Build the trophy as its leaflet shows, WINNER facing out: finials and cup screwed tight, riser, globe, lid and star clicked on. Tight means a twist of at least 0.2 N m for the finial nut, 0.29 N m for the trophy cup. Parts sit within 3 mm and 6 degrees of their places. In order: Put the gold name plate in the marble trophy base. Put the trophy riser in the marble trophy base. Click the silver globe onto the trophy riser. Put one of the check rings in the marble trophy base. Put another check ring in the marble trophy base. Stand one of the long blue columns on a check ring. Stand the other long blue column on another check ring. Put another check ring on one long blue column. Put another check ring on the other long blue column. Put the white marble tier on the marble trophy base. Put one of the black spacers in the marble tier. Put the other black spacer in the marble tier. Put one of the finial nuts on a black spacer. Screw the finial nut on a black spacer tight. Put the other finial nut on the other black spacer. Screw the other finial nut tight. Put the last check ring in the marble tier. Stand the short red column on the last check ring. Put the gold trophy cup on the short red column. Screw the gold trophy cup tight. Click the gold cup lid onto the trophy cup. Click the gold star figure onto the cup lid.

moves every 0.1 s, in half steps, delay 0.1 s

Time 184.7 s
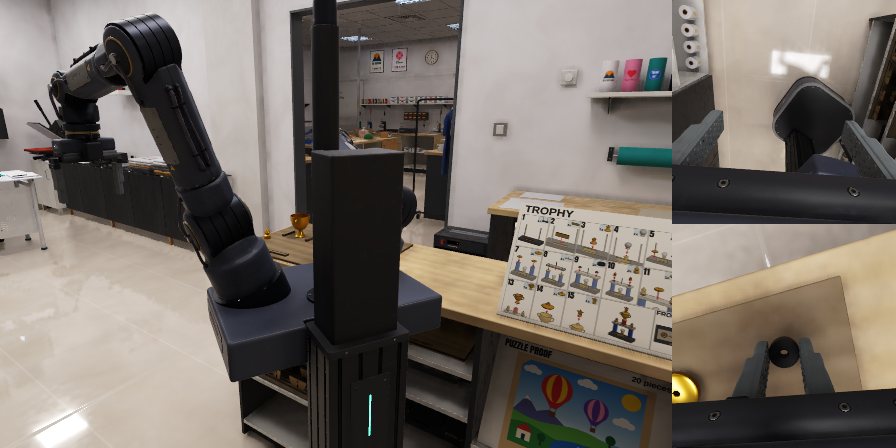C515 R551611622512598513570500429027e495521564 L363544475500600500557500582110e423473426

hold
hold
R509474495
R519450486
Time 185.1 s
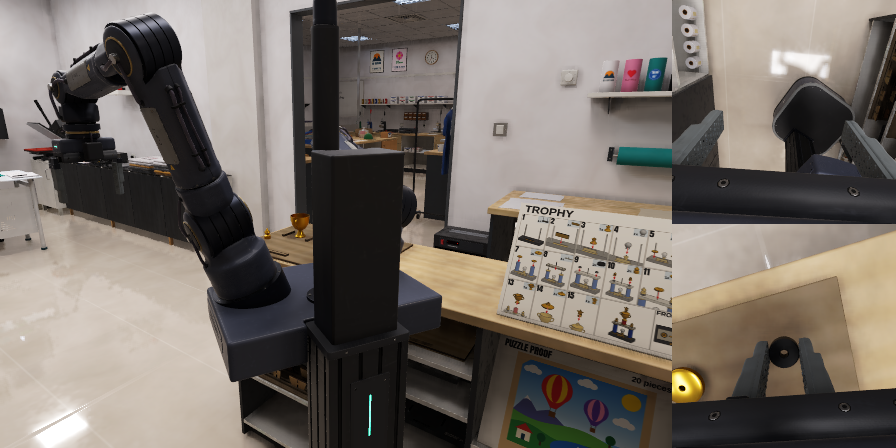C515 R551608622513598512570500429027e495519563 L363544476500600500557500582110e423473426

R537438465500502502500
R557440445e518454484
R572444438500504500500
R580450441
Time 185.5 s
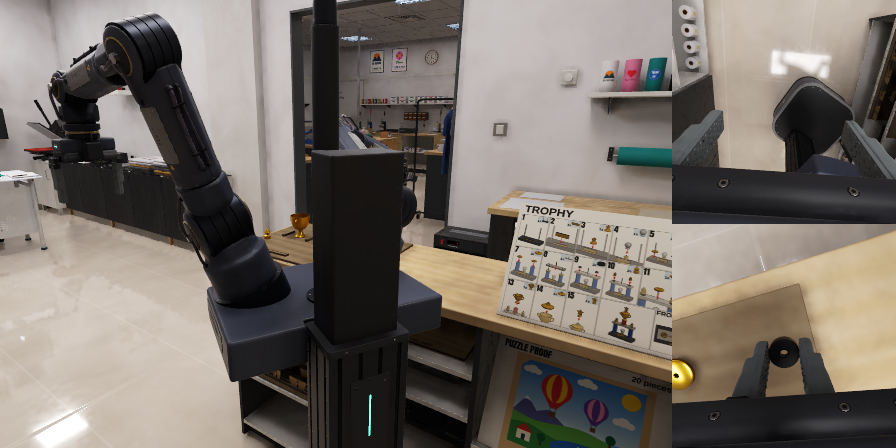C515 R559597614512598513570501428027e497511560 L363544475500600500557500582110e423473426

R588454440498504500500
R588458436498504500500e549464494
R591460432500504500500e549468492
R587462432e551470491
